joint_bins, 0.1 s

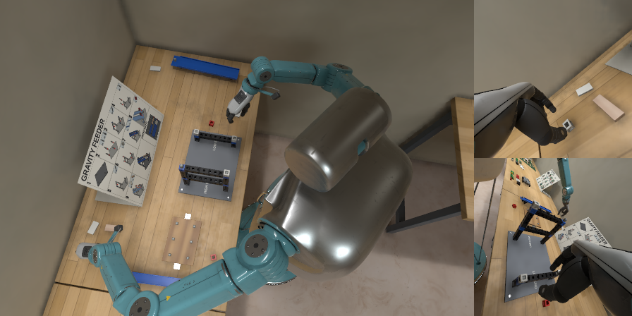R joints 39 42 -42 112 73 -73 -28, 411 -139 210, 0 0 -100, 25 97 0, 21, tips 15 22 125, 15 73 125, 6 43 74. L joints 60 67 -91 74 41 -36 75, 490 544 88, -1 -1 -100, -83 -56 1, 22, tips 15 -22 124, 15 -73 125, 6 -44 74. Torso joints 385. Base. Camera 90 343 1282, 19 -31 -93, -78 -63 5

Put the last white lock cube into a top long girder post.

128 128 128 128 128 128 128 58 128 128 128 128 128 128 128 128 128 125 123 129 118 128 132 129 57 128 128 128 128 128 128 128 128 128 128 128 128 128
